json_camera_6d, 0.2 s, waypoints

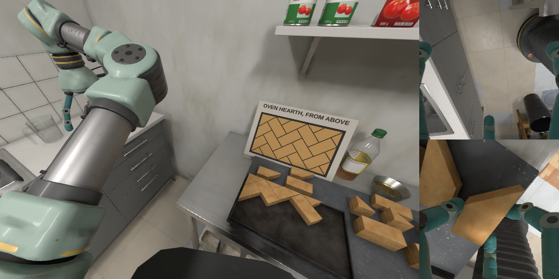R 600 417 310, 4 73 69, -47 62 -63, 54, tips 0 -43 147, 25 17 145, -28 18 145. L -364 -78 492, 0 78 62, 99 9 -11, 142, tips 0 82 147, 71 -41 147, -71 -41 147. Base. Camera 626, 0 -78 -63
{"right": {"position": [0.600, 0.417, 0.310], "rotation": [0.881, 0.298, -0.369, -0.472, 0.619, -0.628], "gripper": 0.054, "thumb": [0.000, -0.043, 0.147], "index": [0.025, 0.017, 0.145], "middle": [-0.028, 0.018, 0.145]}, "left": {"position": [-0.364, -0.078, 0.492], "rotation": [0.144, -0.618, 0.773, 0.990, 0.089, -0.113], "gripper": 0.142, "thumb": [0.000, 0.082, 0.147], "index": [0.071, -0.041, 0.147], "middle": [-0.071, -0.041, 0.147]}, "base": [0.000, 0.000, 0.000]}

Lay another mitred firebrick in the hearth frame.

{"right": {"position": [0.592, 0.377, 0.295], "rotation": [0.897, 0.273, -0.349, -0.441, 0.631, -0.639], "gripper": 0.040, "thumb": [0.000, -0.030, 0.144], "index": [0.021, 0.007, 0.143], "middle": [-0.026, 0.010, 0.144]}, "left": {"position": [-0.364, -0.078, 0.492], "rotation": [0.144, -0.619, 0.772, 0.990, 0.088, -0.114], "gripper": 0.142, "thumb": [0.000, 0.082, 0.147], "index": [0.071, -0.041, 0.147], "middle": [-0.071, -0.041, 0.147]}, "base": [0.000, 0.000, 0.000]}
